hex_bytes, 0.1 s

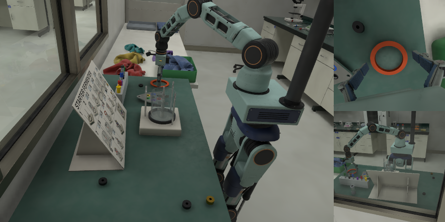R 0 621 1440, 0 100 0, 4 0 100, 138. Base. Camera 642, 4 50 87, 100 -8 0

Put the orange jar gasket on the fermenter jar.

7FC7FA829800800800000800800800
